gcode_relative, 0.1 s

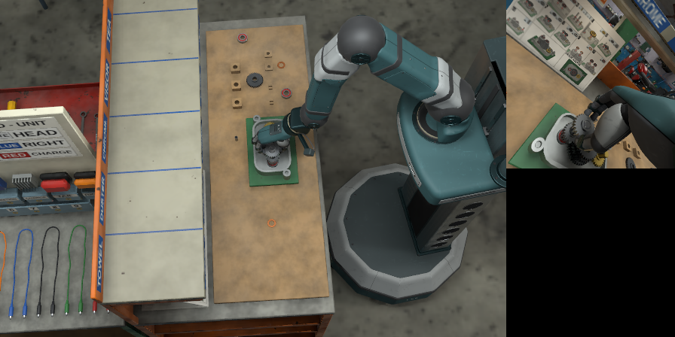R 481 -99 141, 0 0 -100, 97 -26 0, 38, tips 15 18 124, 24 72 126, 7 72 125. Camera 603 628 1827, -3 -37 -93, -98 19 -4

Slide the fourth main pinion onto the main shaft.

G91 G1 X-0.4 Y0.1 Z-9.3 A0.0 B0.0 C0.0 S23.9
